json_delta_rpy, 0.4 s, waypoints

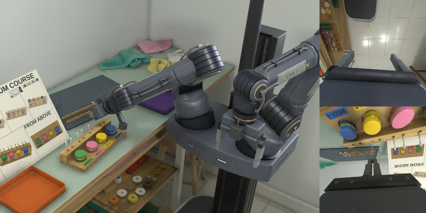R 367 -413 118, -3 -77 -64, 100 -4 -1, 4. L 396 205 264, 0 0 -100, 0 100 0, 110. Base. Camera 1292 570 977, -69 -50 -52, -61 79 5

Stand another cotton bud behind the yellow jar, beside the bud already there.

{"right": {"position": {"x": 0.9, "y": 0.3, "z": -4.9}, "rotation": {"roll": 0.0, "pitch": -0.1, "yaw": 0.0}, "grip": 0.00}, "left": {"rotation": {"roll": 0.1, "pitch": 0.0, "yaw": 0.0}}}
